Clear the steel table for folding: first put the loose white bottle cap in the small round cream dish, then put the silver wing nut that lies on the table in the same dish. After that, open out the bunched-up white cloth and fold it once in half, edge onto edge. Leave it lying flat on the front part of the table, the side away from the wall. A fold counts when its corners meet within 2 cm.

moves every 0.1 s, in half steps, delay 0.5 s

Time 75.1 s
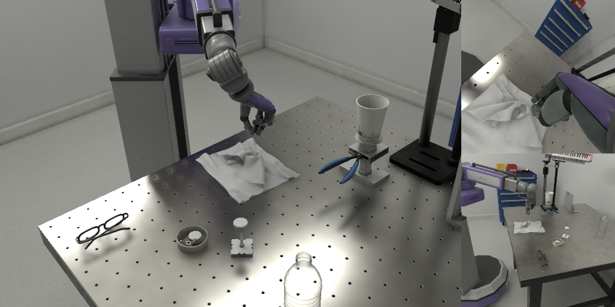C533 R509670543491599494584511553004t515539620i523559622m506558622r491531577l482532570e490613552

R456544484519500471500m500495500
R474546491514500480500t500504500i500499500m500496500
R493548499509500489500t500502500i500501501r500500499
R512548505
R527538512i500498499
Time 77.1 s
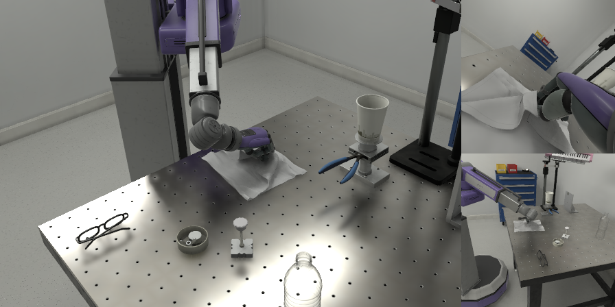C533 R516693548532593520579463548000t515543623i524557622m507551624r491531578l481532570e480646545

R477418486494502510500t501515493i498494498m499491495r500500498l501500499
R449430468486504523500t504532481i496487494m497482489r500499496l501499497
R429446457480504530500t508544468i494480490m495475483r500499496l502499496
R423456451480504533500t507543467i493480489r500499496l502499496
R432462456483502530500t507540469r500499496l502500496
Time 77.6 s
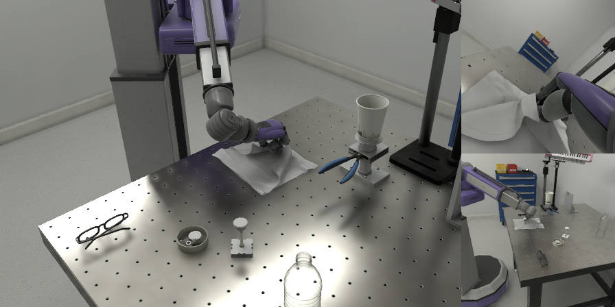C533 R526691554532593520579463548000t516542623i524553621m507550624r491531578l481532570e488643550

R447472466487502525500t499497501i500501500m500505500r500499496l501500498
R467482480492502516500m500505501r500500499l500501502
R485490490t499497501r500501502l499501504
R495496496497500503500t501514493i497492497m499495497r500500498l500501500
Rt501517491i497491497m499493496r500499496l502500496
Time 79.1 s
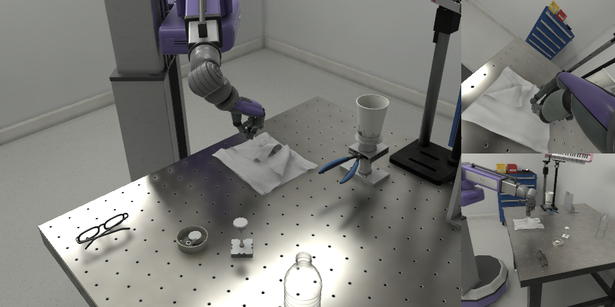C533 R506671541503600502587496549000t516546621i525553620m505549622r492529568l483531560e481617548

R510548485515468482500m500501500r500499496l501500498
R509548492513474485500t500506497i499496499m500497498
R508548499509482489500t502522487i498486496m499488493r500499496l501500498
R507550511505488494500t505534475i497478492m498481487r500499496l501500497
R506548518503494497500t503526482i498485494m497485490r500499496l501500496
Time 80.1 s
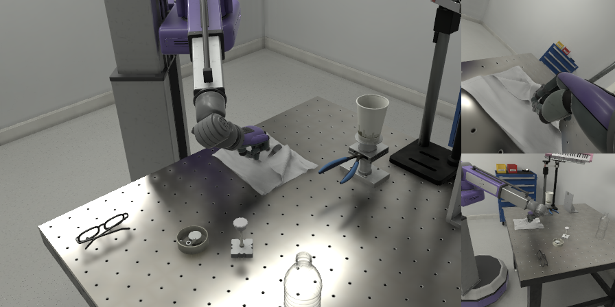C533 R509687539519596520565472571000t518549617i524558622m508549621r492530572l483531564e483640530

R513498556503498500500t506525480
R515498554503496500500
R515498554501494498500t506524481m499492494
R515496554501494498500t506525481
R515496554501494498500m499491494
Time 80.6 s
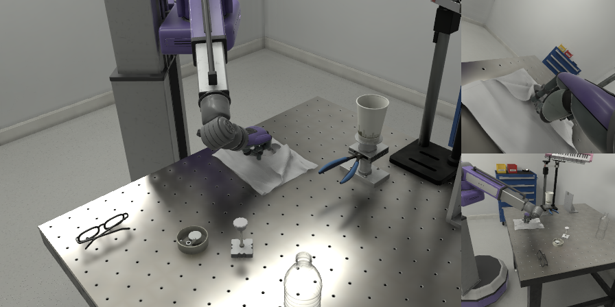C533 R511692548520595522562470573000t516554615i524559622m505542617r492529566l483531557e486644539

R513498553503494500500
R513498553501492498500i496482493
R513498556501492498500
R513498556501492498500
R511500556503492500500t507525480i498480492
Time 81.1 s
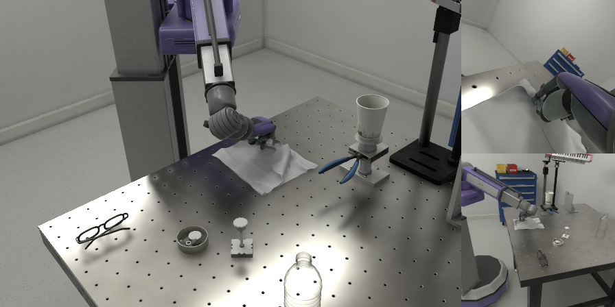C533 R515692562519595524559469574000t516556614i524558621m505540615r492528564l483531556e489643550

R509500555502492501500
R509500555500492500500i499479492m499491494
R509498555500492500500
R508490546500492500500m499491494
R506476531
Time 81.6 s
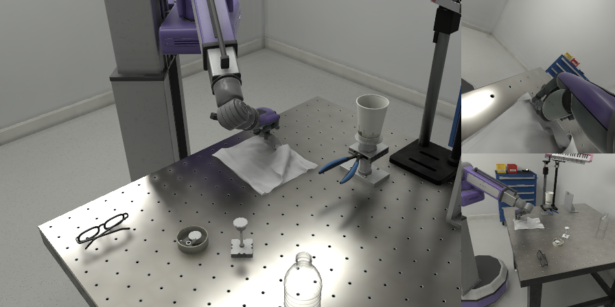C533 R518692574519595526555468577000t515556615i522559622m505540616r492528564l483531556e493643561

R501452496499502502500
R498436462496510505500
R495438428491520508500
R495450410487530513500
R494458401483534514500t506520485i500483494m499494496r500500497l500500498
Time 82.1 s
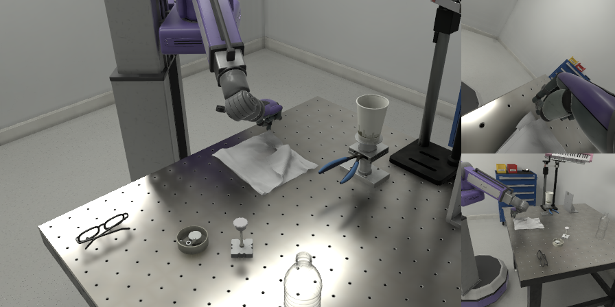C533 R520692587517595527550468581000t515556615i521560622m505539616r492528564l483531556e497642571

R494460398482536516500t504513491i501488497m499498498l500500497
R494462401483534514500t502506496i500494499m499503500r500499497
R496464405483534514500t500498501i499500500m499506502r500499497l501499498
R496470424487528513500t499491504i500503501m500510504l501500499
R497478445489520509500t499490504r499501501l501500503
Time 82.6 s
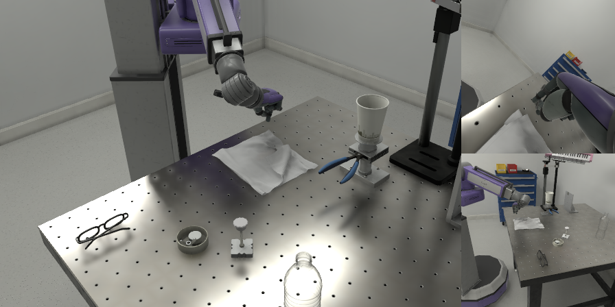C533 R520680580515596522556473578000t515556615i521560622m505539616r492528564l483531556e495629567

R499488470r499502504l501501507
R499496489497504500500r499502506l500500508
Rr499501505l500500507
Rm499504502r500501503l500500505
Ri499499500l501501504
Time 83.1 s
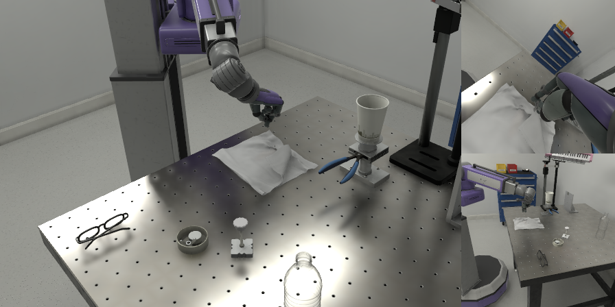C533 R518671555506600506579492560000t516555616i525561623m504543617r493527560l483530553e492618557

R500504503501504498500r500500501
R496514505502510494500i499499500
R491526505505520488500
R485536506507526482500i500499500
R484544507510532479500i500499500
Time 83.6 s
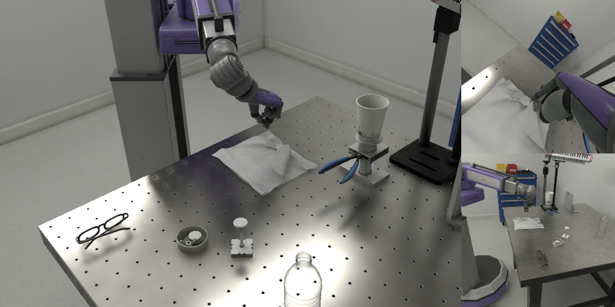C533 R517669551504600503582494557000t517551617i525562623m505547618r492529569l483531561e491616555

R482548509510534479500
R484548510510534479500
R485546508507530480500
R493548505506526484500i499499500
R503552503503520490500m501502502
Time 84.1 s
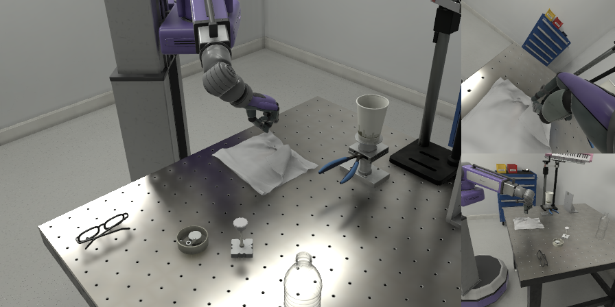C533 R516674552512599505587487547000t517549618i524561623m504548619r492530571l483531563e486621557

R517548496502514494500
R530534489500512497500m500502501
R544516482498510499500
R549504481498508499500
R552500481498508499500
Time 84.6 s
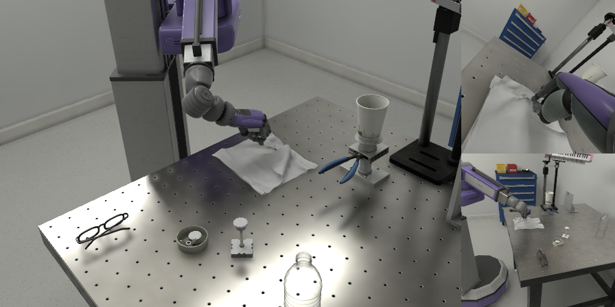C533 R513685554530595507593470522000t517549618i524560622m504548619r492530571l483531563e474636564

R552498478500508500500t499505498i500496499m500497499l500500502
R554498480500508500500t502521489i498486496m499488495l500500501
R552496478t505533476i497478492m498481489r500500497l501500499
R552496481498504499500t505533475i496478491m498482488r500499496l501500497
R552496481498504499500m497487490r500499496l501500496
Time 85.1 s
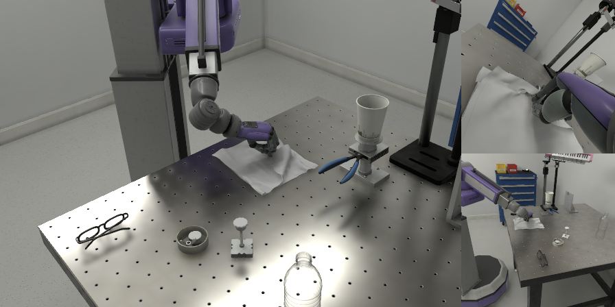C533 R521692551533594505593467513000t517549618i523560622m505548619r492530571l483531563e478643564

R552498481498506499500m498489492r500499496l501500497
R552498481t507530476m498489493r500500496l501500498
R552498481500504500500
R552498481500504500500t507530476m498488492r500500497l500500499
R552500481
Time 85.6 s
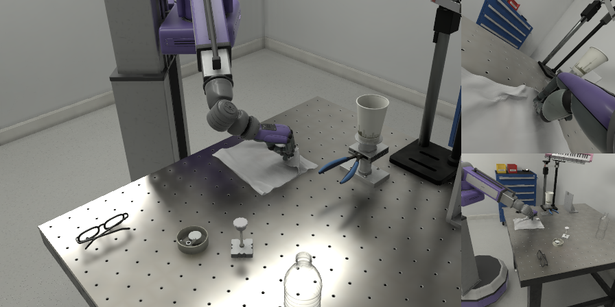C533 R533692545533594503594467508000t515552617i518559622m505540617r492529569l483531561e488643560

R552500481498504499500
R544492485m499492493
R532474490l501500500
R507452498499494502500t505526479i495481492m499494494r499500498l501500499
R481432510498486509500t503519486i497485495m499498497r500500496l501500497
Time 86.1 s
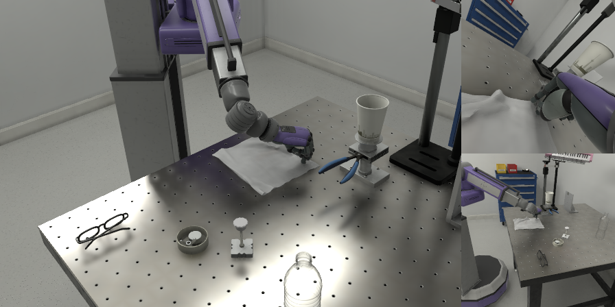C533 R544692541533594502594467505000t516555617i524557622m505539617r492529565l483531558e498643557

R455426522496480517500t502512492i500488497m499502500
R442432532495476525500t501504496i504491498m499506502r500499497l500500497
R438442537495472527500t499496501i500499500m500509504r500499497
R438446537494472529500t498491504i500502501m500511505r499500500l500500501
R446454533497476526500r499502503l501501505
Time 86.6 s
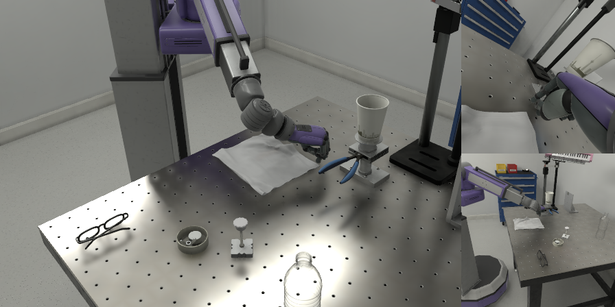C533 R554688537533594501594467504000t515556616i522559622m505538615r492528564l483531556e506640554

R458464525498480522500t498492503i500501500r499502505l501501507
R474478515498486514500m499505502r499502505l501500507
R488490508m499505502r500501504l501500506
Ri500499500r500500503
Ri499499500l500500503
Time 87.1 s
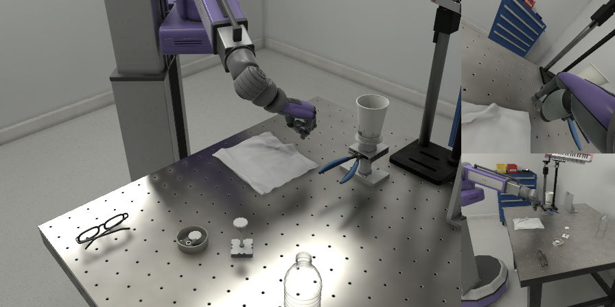C533 R541673544515599502596485524000t516553617i525561623m505543616r493527560l483530553e502621556

hold
Ri499499499l500500502
R497502503500492500500t498494502i500498500m500504502r499501502l501501502
R495506506500484500500t498489503i500499500m500509502r499501503l500501506
R491510511499472502500t498484503i500501500m499512502r500501503l500501505
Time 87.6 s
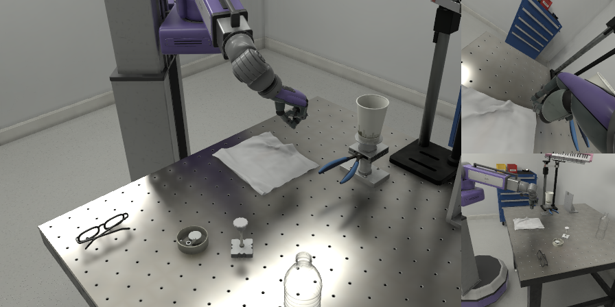C533 R535668547505600501594495534000t516549618i525561623m504548618r492530569l483531561e502615558

R491512514499466502500m499510501r500501503l499501504
R489514517499460502500t499490501i500504501m501508501r500501503l500501502
R489516517499460502500t500496500i500502500m501504501l500501502
R489516517499460502500t500495500i500505500m502505501r500500502l500501502
R489514517500460503500t501498500i500502500m501502501r500500502
